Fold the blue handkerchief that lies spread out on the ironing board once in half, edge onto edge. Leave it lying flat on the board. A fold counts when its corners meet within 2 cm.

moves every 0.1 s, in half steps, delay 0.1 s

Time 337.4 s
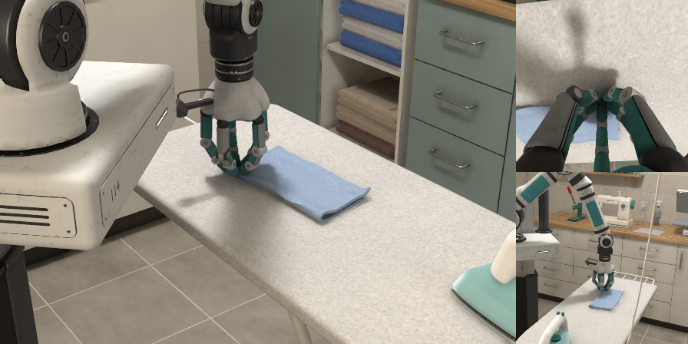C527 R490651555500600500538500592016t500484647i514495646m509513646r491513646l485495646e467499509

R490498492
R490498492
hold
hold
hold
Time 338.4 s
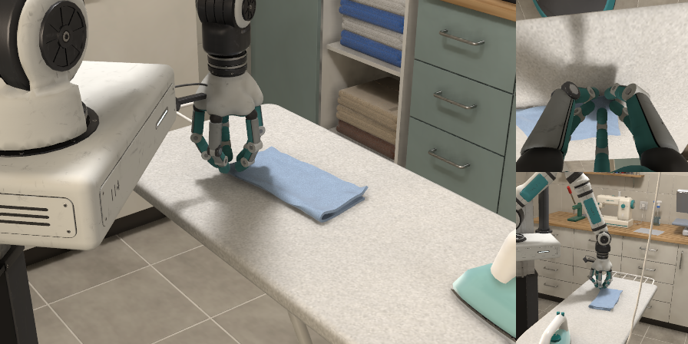C527 R487647554500600500538500592028t500477646i521493646m513518646r487517646l479493646e465496506

R498420498l496499500
R494414499
R491416497
R491432497
R492452499
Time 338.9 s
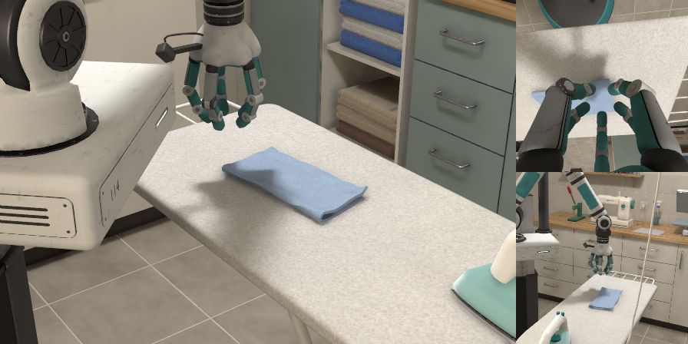C527 R486626553500600500538500592041t500471647i527491647m517523647r483523647l473491646e458485493

R494474499
hold
hold
hold
R529506491
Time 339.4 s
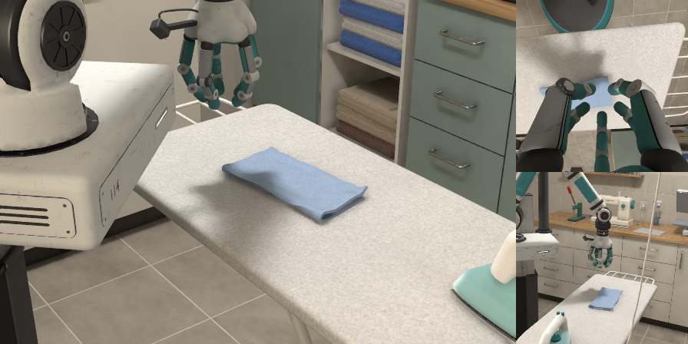C527 R485619553500600500538500593041t500471647i527491647m517523647r483523647l472491646e456483489

R558512484
R577520478
R585526477
R589528476
R587530475
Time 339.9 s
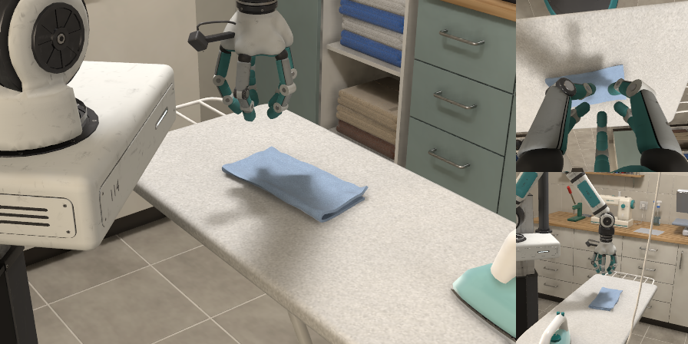C527 R501624550499600500538500592041t500471647i527491647m517523647r483523647l472491646e464486491

R585534475
R583540477
R579546478
R572552479
R552558485
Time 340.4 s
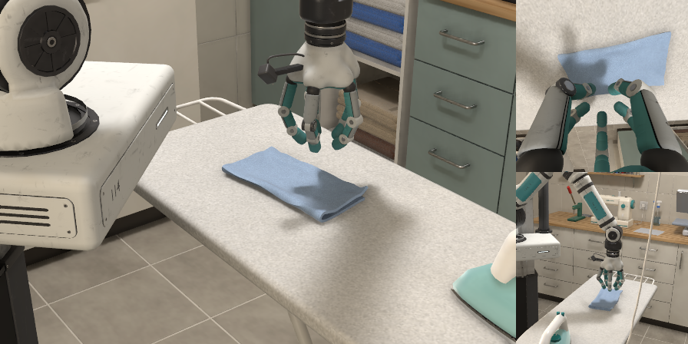C527 R525635544499600500538500592041t500471647i527491647m517523647r483523647l472491646e479495495

R531558491
R513550496
R500540498
R498526498
R498512498
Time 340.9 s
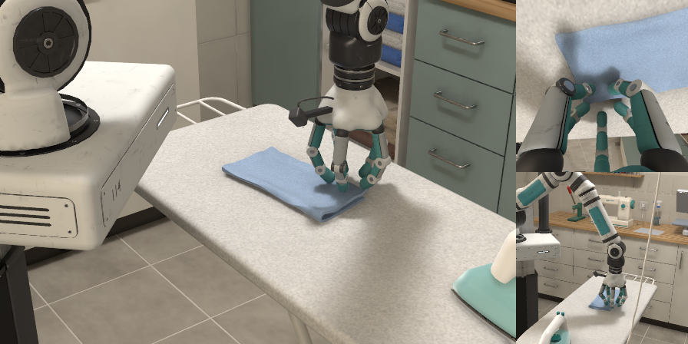C527 R533650542499600500538501592041t500471647i527491647m517523647r483523647l472491646e489505500

R498504498
hold
R498494498
R498486498
R498472498i500500499
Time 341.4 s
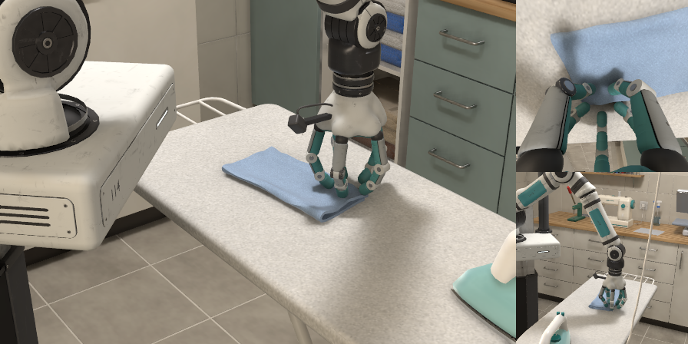C527 R533651542500600500538500592041t500471647i527491647m517523647r483523647l472491646e489506500

R498456498
R500432498
R501412496
R505404495i500500501
R509408494
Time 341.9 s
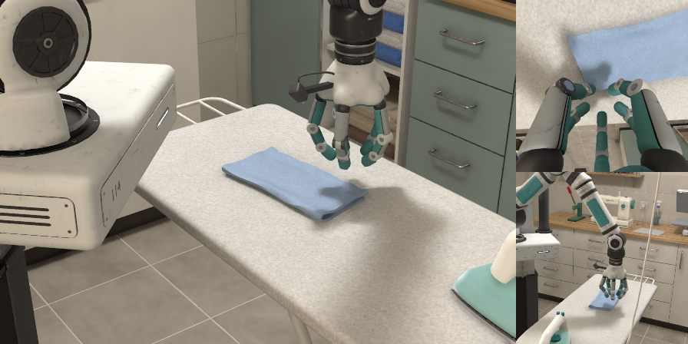C527 R534636542500600500538500592041t500471647i527491646m517523647r483523647l472491646e484498495

R513426494
R515448493
R510474496
R502490500
hold
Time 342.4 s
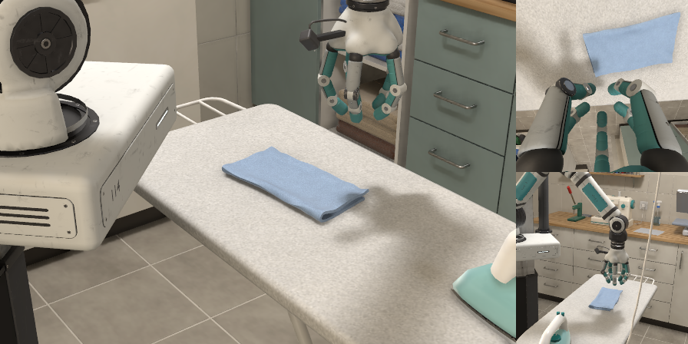C527 R537619540500600500538500592041t500471647i527491647m517523647r483523647l472491646e479491488

hold
hold
hold
hold
hold
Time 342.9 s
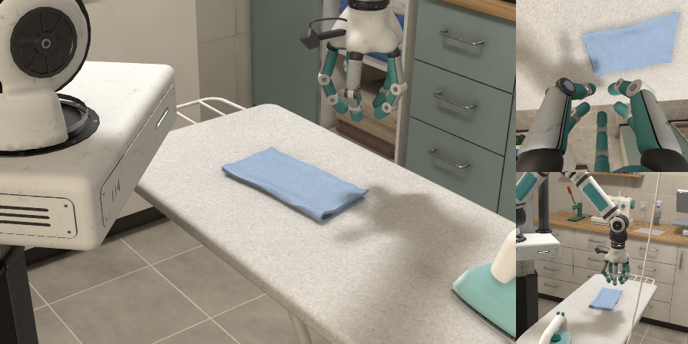C527 R537619541500600500538500592041t500471647i527491647m517523647r483523647l472491646e479491488

hold
hold
hold
hold
hold
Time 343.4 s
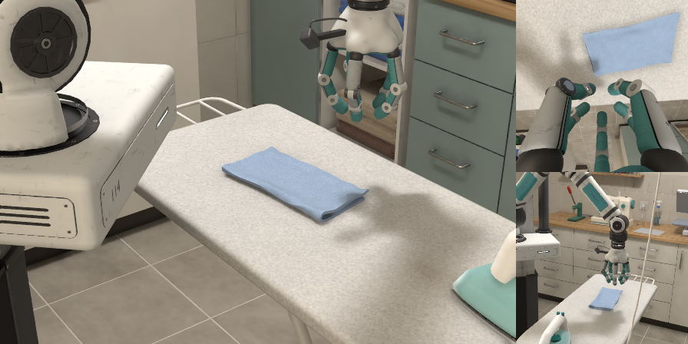C527 R537619541500600500538500592041t500471647i527491647m517523647r483523647l472491646e479491488

done
